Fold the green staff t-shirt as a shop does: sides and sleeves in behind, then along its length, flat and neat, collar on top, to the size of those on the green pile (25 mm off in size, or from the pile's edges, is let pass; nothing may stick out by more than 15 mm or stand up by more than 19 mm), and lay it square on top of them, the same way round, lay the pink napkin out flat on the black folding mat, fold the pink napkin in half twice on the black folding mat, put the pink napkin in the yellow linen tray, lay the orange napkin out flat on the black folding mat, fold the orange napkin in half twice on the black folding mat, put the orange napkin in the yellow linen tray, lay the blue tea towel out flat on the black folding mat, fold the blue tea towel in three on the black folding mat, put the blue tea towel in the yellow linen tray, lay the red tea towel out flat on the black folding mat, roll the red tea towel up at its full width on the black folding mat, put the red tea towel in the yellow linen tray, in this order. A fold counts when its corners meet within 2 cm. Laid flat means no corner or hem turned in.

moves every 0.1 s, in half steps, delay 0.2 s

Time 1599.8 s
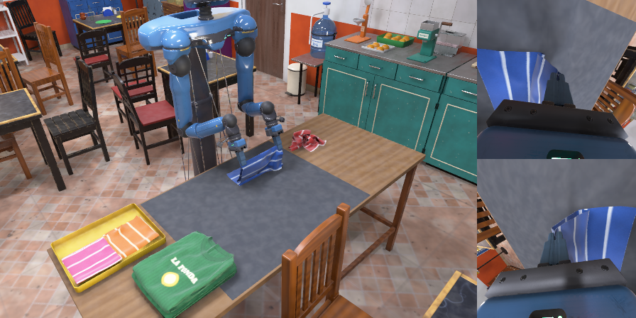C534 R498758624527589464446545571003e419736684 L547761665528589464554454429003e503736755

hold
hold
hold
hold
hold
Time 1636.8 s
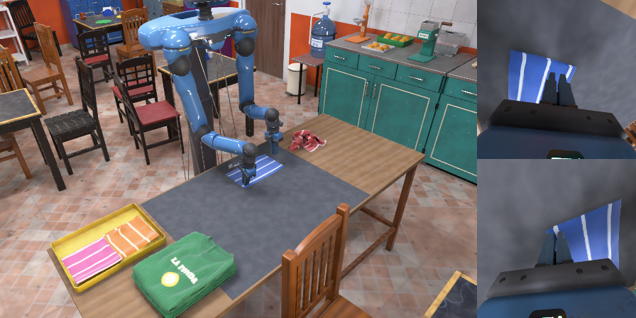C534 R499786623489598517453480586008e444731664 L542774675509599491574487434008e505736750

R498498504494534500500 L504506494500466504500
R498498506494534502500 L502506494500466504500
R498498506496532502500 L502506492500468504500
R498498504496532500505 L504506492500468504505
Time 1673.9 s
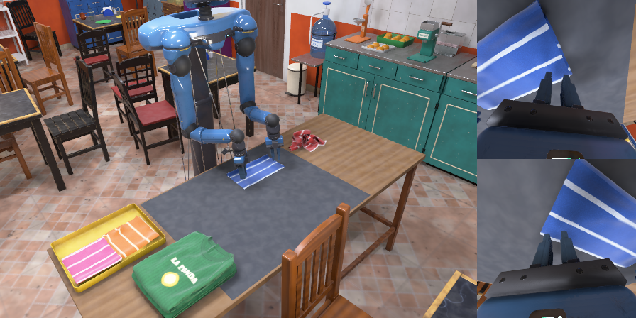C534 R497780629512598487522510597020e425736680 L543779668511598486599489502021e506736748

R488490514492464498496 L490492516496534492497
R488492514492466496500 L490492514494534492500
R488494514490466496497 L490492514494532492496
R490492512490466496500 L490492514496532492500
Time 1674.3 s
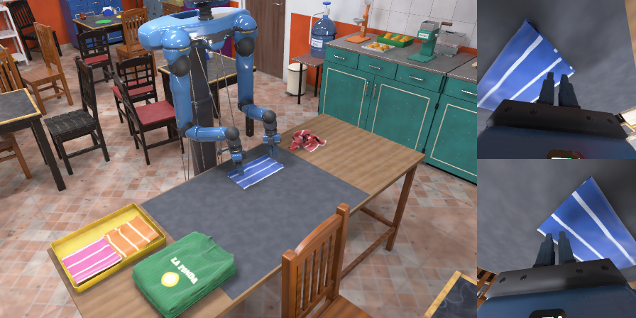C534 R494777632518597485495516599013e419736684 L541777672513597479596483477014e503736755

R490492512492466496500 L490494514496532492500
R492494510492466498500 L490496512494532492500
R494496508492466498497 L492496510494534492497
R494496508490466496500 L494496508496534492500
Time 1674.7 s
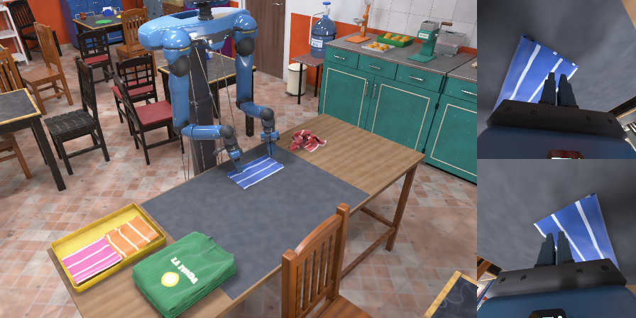C534 R492776635526595484470524592010e413735688 L538776674513595472586476455010e500735762

R494496508490466496495 L496496506496532492495
R496496504492466496500 L496496502494532492500
R498498502492468496500 L496498502496530492500
R500500502494480498500 L498498502498520496500
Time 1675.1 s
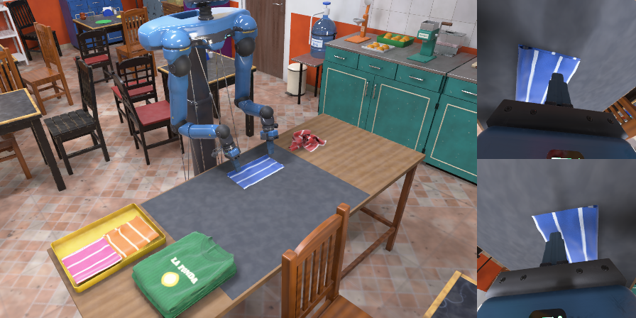C534 R491775636532593485448531579000e409735692 L537775676510593466570469436000e497735767

hold
hold
hold
R494516506496500496500 L496518504494500496500
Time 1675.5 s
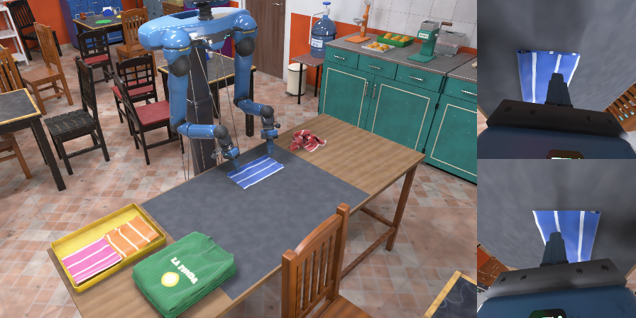C534 R491775637535593486439534571000e408734693 L537775676509593463561466428000e496734768

R486534514490500492500 L492536510490500490500
R482546518488500490500 L490544516488498490500
R486546516488500490500 L490544516488498490500
R492536510492500494500 L494536510492500494500
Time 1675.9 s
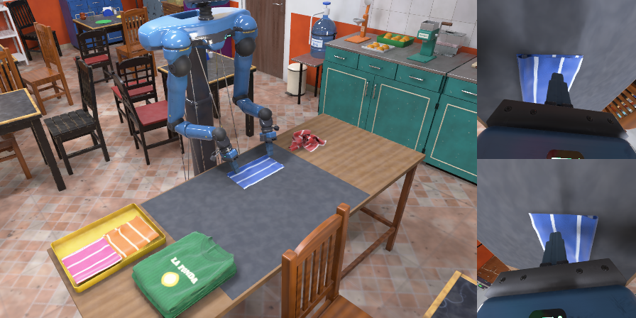C534 R489780638539590482440540570000e404733696 L536780677513590459559460430000e494733772

R496524504496500496500 L498524502
R498516500 L500516500498500498500
R498512498 L500514500
R498508500 L500508500
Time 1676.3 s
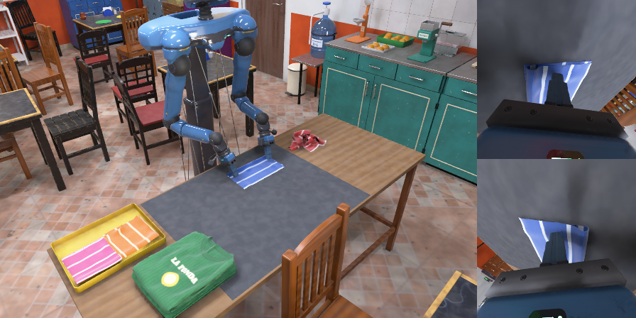C534 R487787640543588477442546567000e397731700 L535787679516588454558454432000e492731778

R500506500498500498500 L500504500498500498500
hold
hold
R500504500
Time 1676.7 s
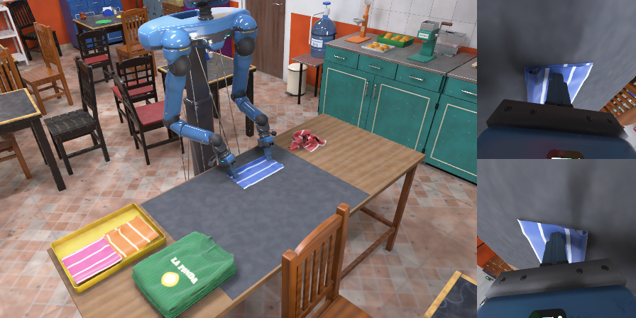C534 R487789640544587476442547567000e397731700 L535789679517587453557452433000e492731779

hold
B499500500
B491500500
B478500500
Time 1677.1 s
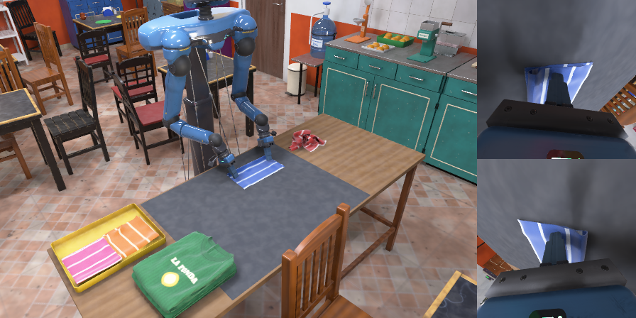C534 R487789640544587476442547567000e397730700 L535789679518587453557452433000e492731779

L496502506 B463500500
B452500501
B446500501
B447500501
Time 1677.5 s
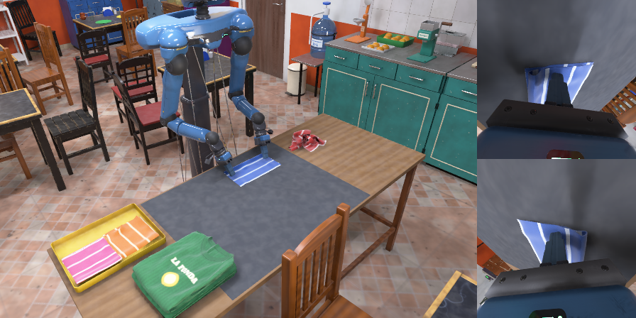C534 R481789648544587476442547567000e391730707 L528789687518587453557452433000e486731786

B453500500
B463500500
B477500500
hold
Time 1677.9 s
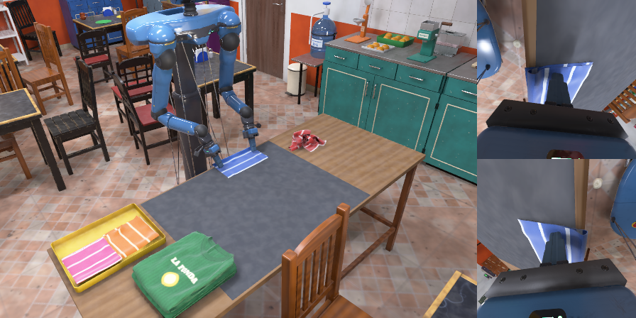C534 R465788666544587476442548566000e376731724 L512788706518586453557452433000e471731804

hold
hold
hold
hold
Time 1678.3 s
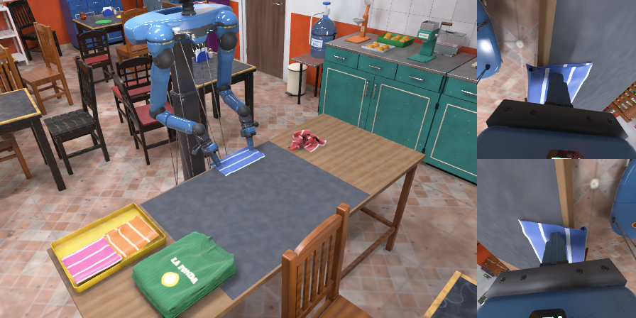C534 R463789669544587476442547567000e372730729 L510789708518587453557452433000e467731808

hold
hold
hold
R502500498500500500500 L502500498
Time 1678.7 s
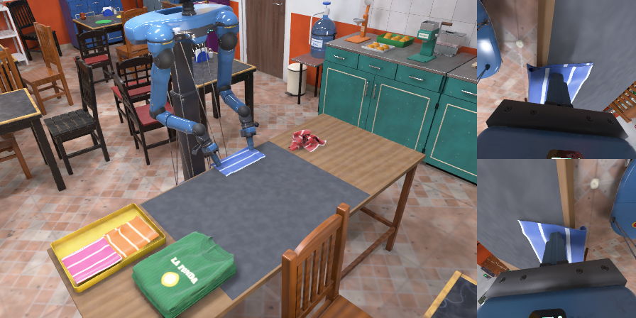C534 R463789669544587476442547567000e372731728 L510788708518587453557452433000e467731808

L500500500
R500502500
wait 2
R500492498 L502492498
R500484498 L502480498
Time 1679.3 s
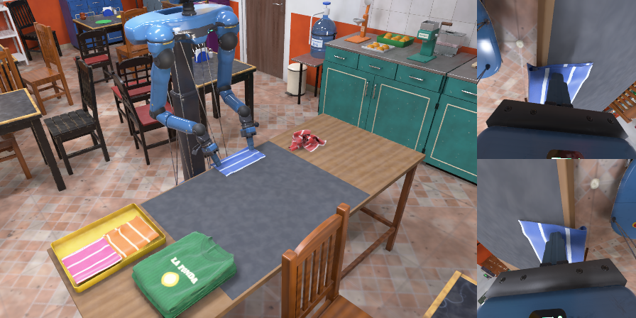C534 R463788669544587476442547567000e372730729 L510788708518587453557453433000e467731808

R502476498 L502474496
R502470498500500500514 L500476496502500500514
R498472496500500500509 L492486490510500504511
R490476494500500500516 L484496480520498508522
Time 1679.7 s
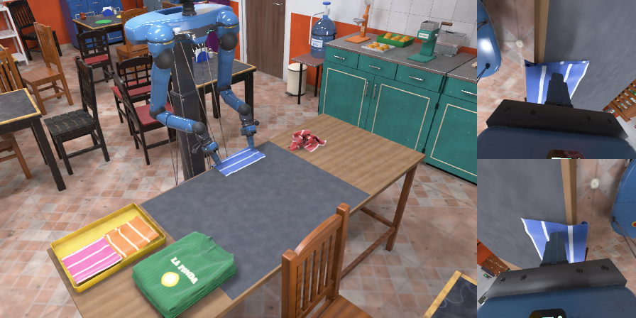C534 R463785668544587476442547567000e372731729 L510785708517587454557453433000e467731808

R484478488498500498500 L471500466524498510500
R480478484498500498515 L459500451526498510531
R474480482 L451498443526498510500
R470482480498500500509 L447496439526498510524
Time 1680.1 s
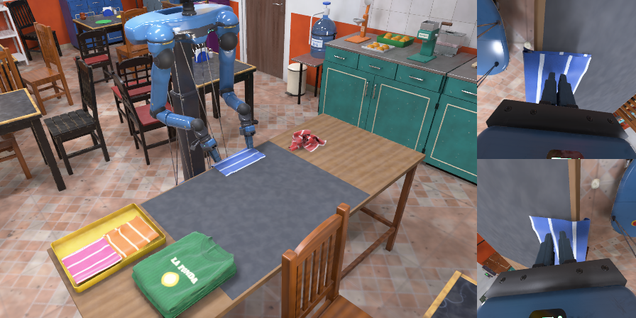C534 R461780667544586476443548566014e372730731 L507783703513593465560464429011e473734799

R472484482 L449498443526498510500
R476486484498500498508 L455500449526498512511
R482488486 L465500461526498512500
R488492490 L474502476524498510500
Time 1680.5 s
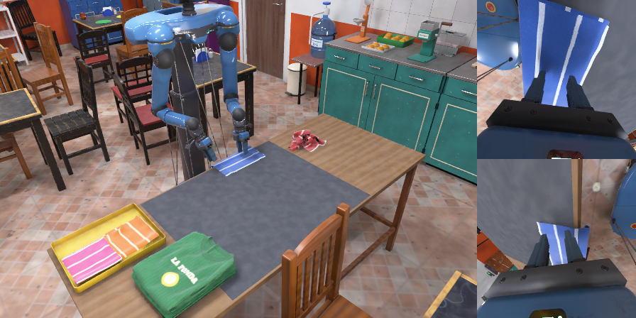C534 R455775663545586475443549566032e374729735 L495783690507598484563483424043e480736778

L486506490514498506500
L496512498
L500520502
L502526502
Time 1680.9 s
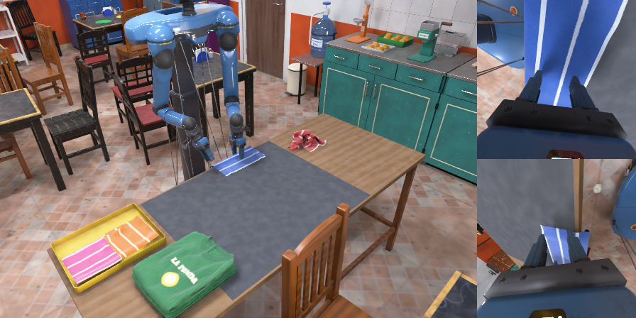C534 R452774660546585474443550565040e376729738 L490784684501600500565500424055e481734763

L502524502
L500516500
L498508498
hold
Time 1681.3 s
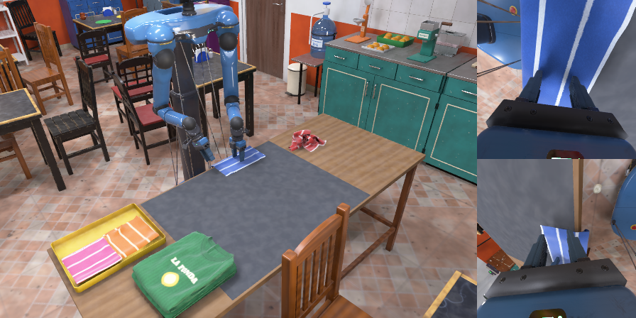C534 R452774661545585474443550565040e376729738 L490789685500600500565500424055e481734764

L500500500
hold
hold
hold
L506500494
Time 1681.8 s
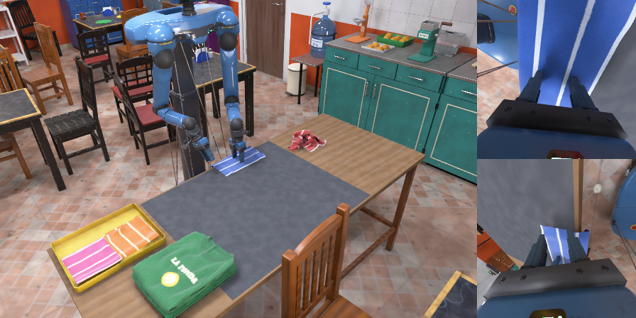C534 R452774661545585474443550565040e376729738 L490790685500600500565500424055e481734764

L512500488
L518498480
L522500474
L524500472
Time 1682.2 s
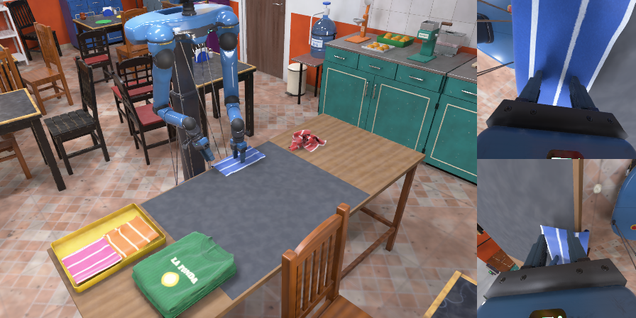C534 R452774661545585474443550565040e376729738 L491790683500600500565500424055e481734763

L524498474500498500500
L522498474500488500500
L520500474500476500500
L520500474500470500500
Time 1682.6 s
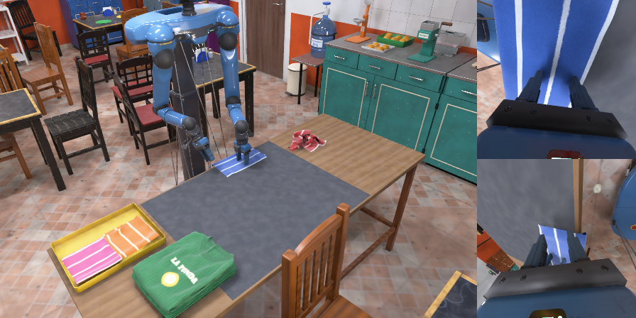C534 R452774661545585474443550565040e376729738 L497790677500600500567500425055e483733756

L520498472500470500500
L516498474500470500500
L514500474500470498500
L514500476500470498500
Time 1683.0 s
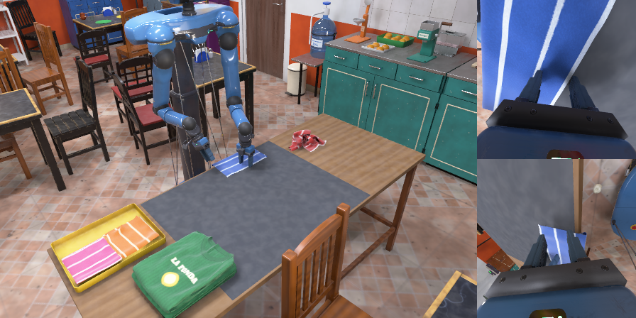C534 R452774661545585474443550565040e376729738 L501790671500600501581501442055e485730750

L512502480498472500500
L512500480498472500500
L514500482500472500500
L514500482500472500500
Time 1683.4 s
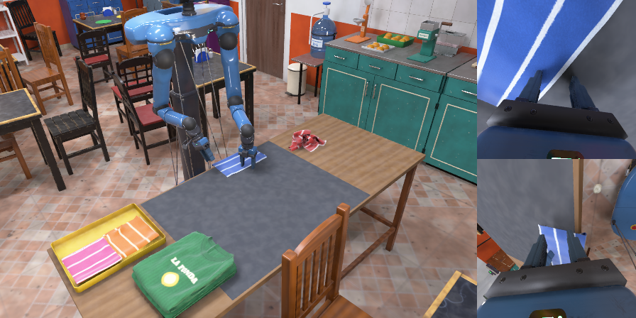C534 R452774661545585474443550565040e376729738 L504790666500600500592500462055e487728744

L510500482500472500500
L508500484500472500500
L508500490500472500500
L508500492500472500500
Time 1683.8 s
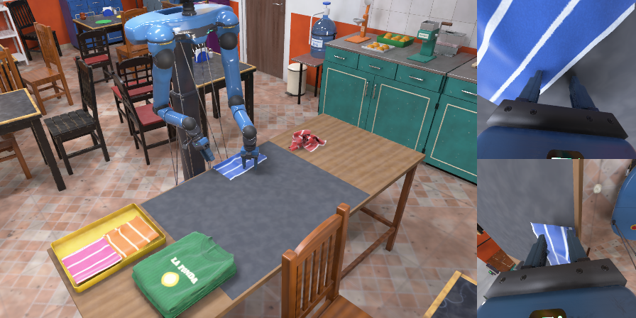C534 R453774661545585474443550565040e376729738 L506790662500600501598500483055e489726740

L506500492500472500500
L504500492500472498500
L504500494500472498500
L502498494498472500500
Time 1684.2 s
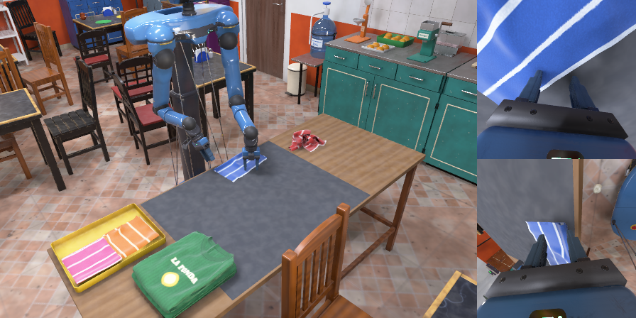C534 R452774661545585474443550565040e376729738 L508790660500600501600500504055e490724737

L502500494498472500500
L502500496500472500500
L502500498500474500500
L500500500500484500500
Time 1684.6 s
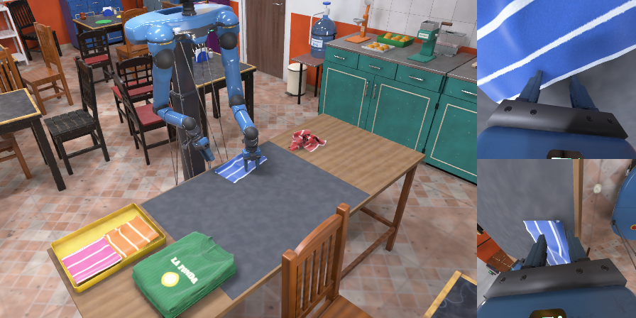C534 R452774661545585474443550565040e376729738 L508790659500600500597500526055e490724736

L500500500
hold
hold
L500490500
L500482502
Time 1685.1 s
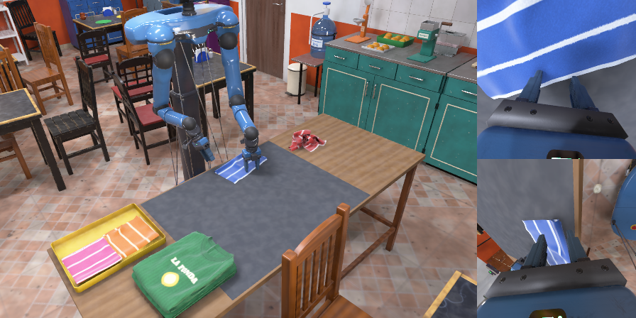C534 R452774661545585474443550565040e376729738 L509790659500600500594500535055e490723736

L500478502
L498478500500502500500
L496486502500514500500
L494494504500528500500
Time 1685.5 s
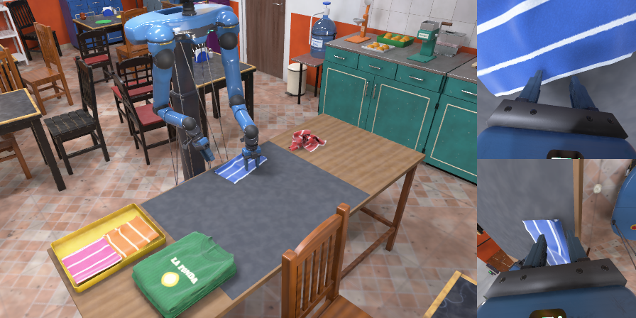C534 R453774661545585474443550565040e376729738 L509787659500600500594500535055e490724737

L490498508500534500500
L486500512500534500500
L482500516500534500500
L480498518500534500500
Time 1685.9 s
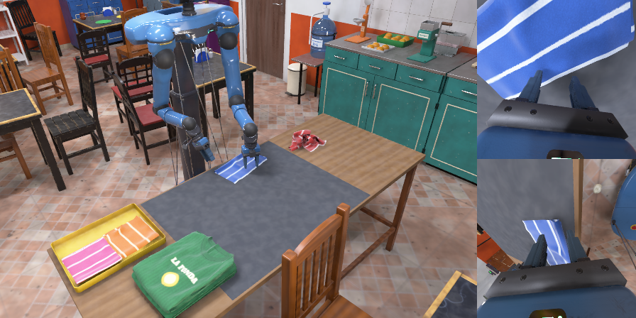C534 R453774661545585474443550565040e376729738 L507785660500600500598500518055e489724738

L476498520502534500500
L474498520502534500500
L476498520500534500500
L476500520500534500500
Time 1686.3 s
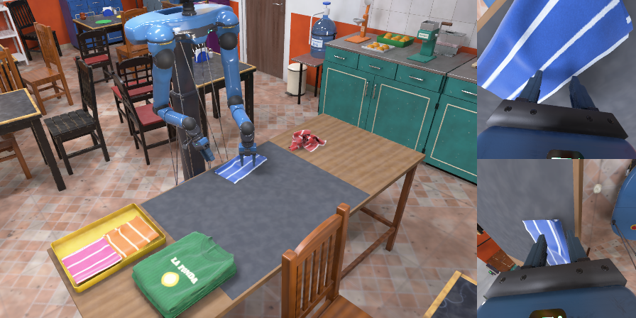C534 R453774661545585474443550565040e376729738 L503785664500600501600500492055e487727742

L476500520500534500500
L478500518500534500500
L482500514500532500500
L484500512500532500500
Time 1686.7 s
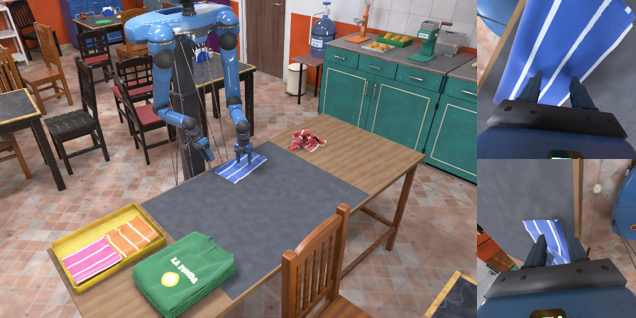C534 R452774661545585474443550565040e376729738 L497785668500600500594500466055e485729747

L488500510500534500500
L492500508500532500500
L496506504500520500500
L500512502
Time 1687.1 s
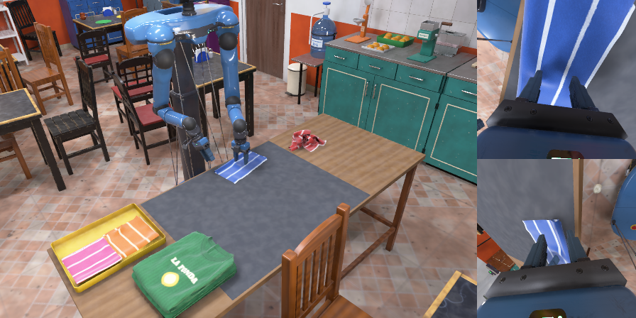C534 R452774661545585474443550565040e376729738 L494785671501600500582500443055e483730750

L500518500
L500522500
L500522500
L500518500
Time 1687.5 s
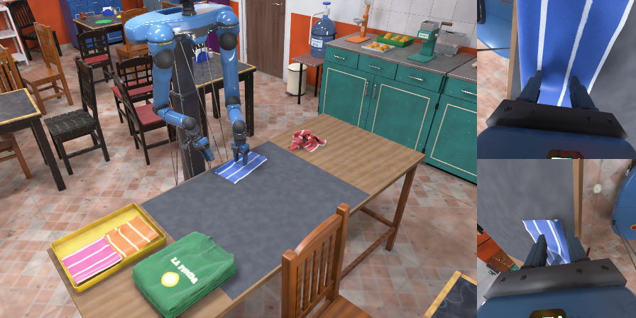C534 R452774661545585474443550565040e376729738 L493787671501600500577500436055e483731750

hold
hold
hold
L504506494500490500500
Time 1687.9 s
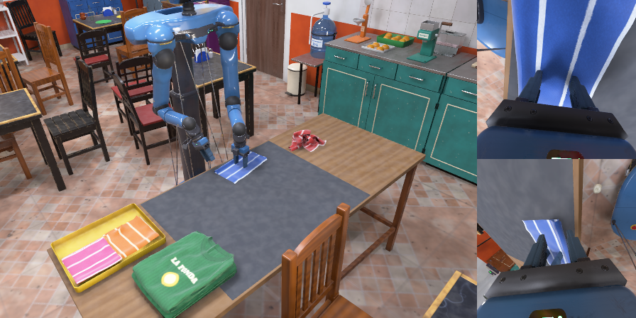C534 R452774661545585474443550565040e376729738 L493790671500600500577500436055e483731750

L510506488500482500500
L518506482500478500500
L524504476500476500500
L524504474500478500500
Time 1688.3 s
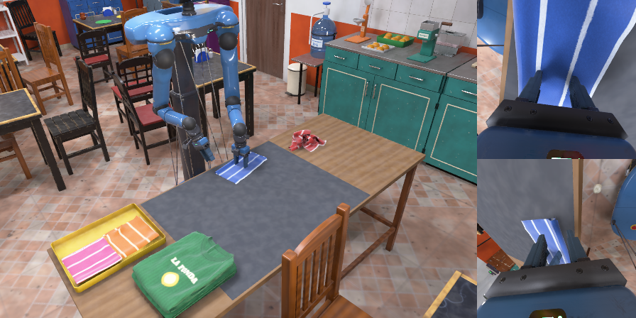C534 R452774661545585474443550565040e376729738 L494790670500600500581500441055e484730749

L522504476500478500500
L520504478500476500500
L518504480500476500500
L518504482500476500500
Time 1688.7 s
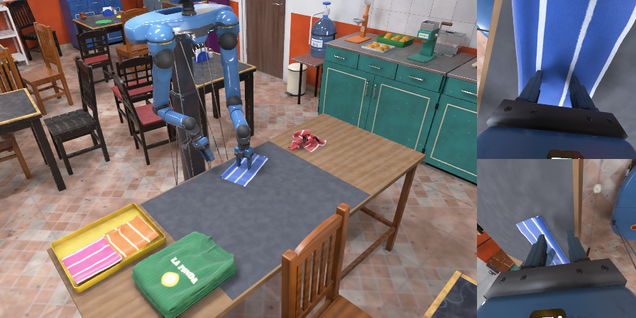C534 R452774661545585474443550565040e376729738 L499790665500600500590500455054e486728743

L518506484500476500500
L516506486500474500500
R500500500 L514506488500474500500
L510506492500476500500
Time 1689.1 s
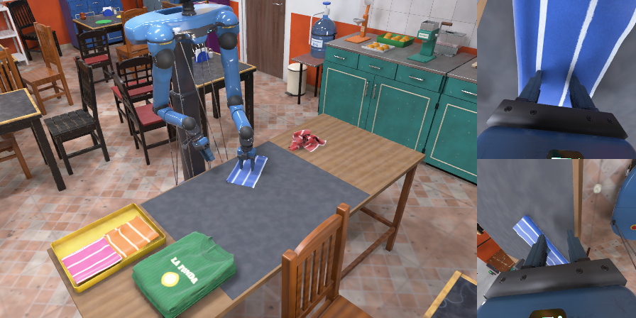C534 R452774661545585474443550565040e376729738 L502790661500600500596500472054e487725739

L508506494500478500500
L504506498500486500500
hold
hold
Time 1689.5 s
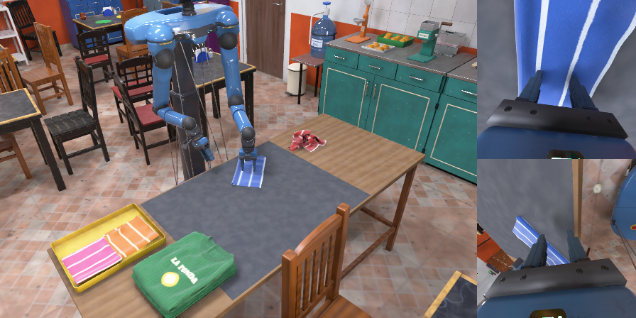C534 R452774661545585474443550565040e376729738 L504790659500600500599500490054e488724736

L502506500500486500500
L504506500502474500500
L506506500502470500500
L508506498500470500500
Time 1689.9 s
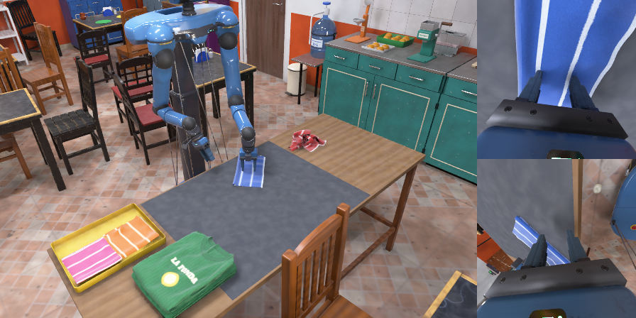C534 R452774661545585474443550565040e376729738 L504790658500600500600500495054e488724736

L508504498500470500500
L508504498500470500500
L508506498500470500500
L506506498500470500500
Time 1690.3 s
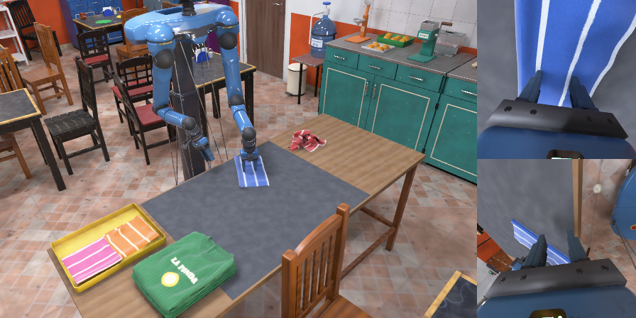C534 R452774661545585474443550565040e376729738 L506790658500600500598500517054e489723735

L504506498502470500500
L504506500502470500500
L506504500500468500500
L506504500500468500500
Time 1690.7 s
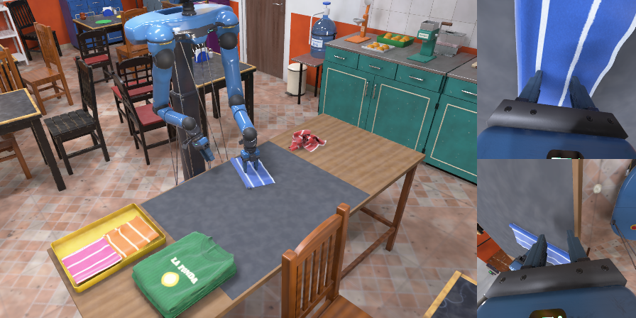C534 R452774661545585474443550565040e376729738 L507790657500600500592500538054e490722734

L504506500500468500500
L504506500500468500500
L504506502500470500500
L506506502500470500500
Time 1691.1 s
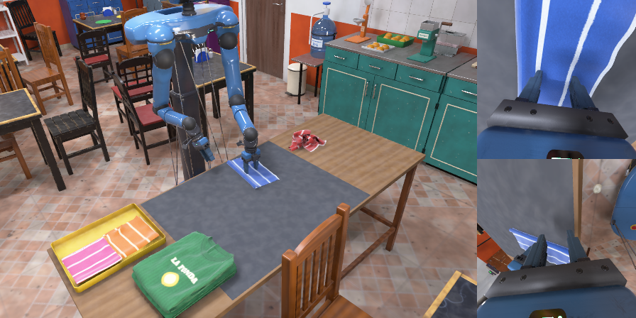C534 R452774661545585474443550565040e376729738 L508790657500600500581500559054e490722734

L506506502502468500500
L504506502502468500500
L502506502500468500500
L502506504500468500500
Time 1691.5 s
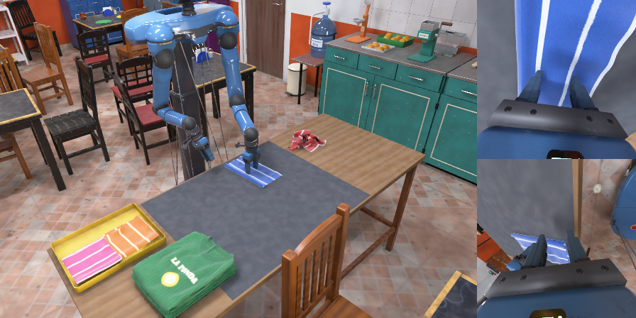C534 R452774661545585474443550565040e376729738 L509790657500600500566500575054e490722734

L504506504500468500500
L504506504500470500500
L504506506500470502500
L502506506502470502500
